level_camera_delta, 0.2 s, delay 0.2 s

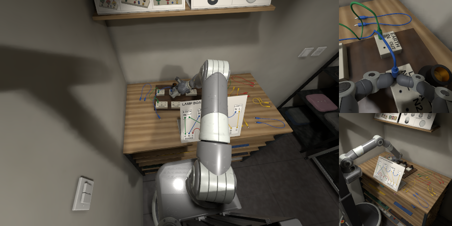R 20 824 791, -68 68 28, 38 0 93, 4, tips 0 -16 158, 30 126 155, 0 12 160, -30 126 156. Base. Head -9 55. Camera 876, 0 82 57, 100 0 0

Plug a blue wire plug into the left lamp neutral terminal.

R500499500500500500506t500497500i500500500m500504500r500501499 B500500500
